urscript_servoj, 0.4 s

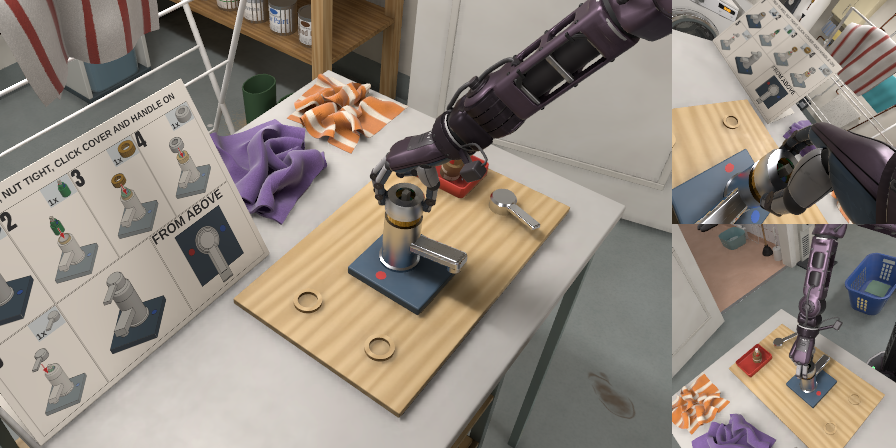R joints -25 126 -27 101 42 0 88, 428 -480 1010, 0 0 -100, 98 -18 0, 49, tips 13 9 105, 20 70 106, 6 71 105, -9 35 47, -18 35 43. Torso joints 730. Base. Camera 427 247 1683, 9 -70 -71, -99 -14 1
servoj([-0.4351, 2.2033, -0.4775, 1.7616, 0.7330, 0.0033, 1.5396])
rq_move(100)
set_thumb([0.013, 0.009, 0.105])
set_index([0.020, 0.070, 0.106])
set_middle([0.006, 0.071, 0.105])
set_ring([-0.009, 0.035, 0.047])
set_little([-0.018, 0.035, 0.043])
set_torso([0.730])
set_base([0.000, 0.000, 0.0000])

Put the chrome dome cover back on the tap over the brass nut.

servoj([-0.4662, 2.1405, -0.4341, 1.7471, 0.7121, -0.0358, 1.5156])
rq_move(146)
set_thumb([0.014, 0.031, 0.102])
set_index([0.019, 0.058, 0.105])
set_middle([0.005, 0.060, 0.104])
set_base([0.000, 0.000, 0.0003])
